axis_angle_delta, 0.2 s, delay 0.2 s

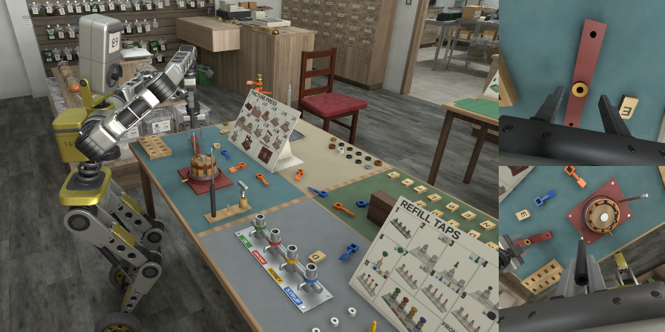R 383 89 319, -1 0 -100, -1 -100 0, 16. L 386 339 61, 0 0 -100, 100 6 0, 56. Base. Camera 405 -1390 817, 13 87 -48, 99 -15 0

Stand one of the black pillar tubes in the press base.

right position: -0.1 0.2 -1.1; rotation: 0.78 -0.62 0.09 0.2; gripper: 1.0
left position: 0.0 0.0 0.0
base: 0.0 0.0 0.0
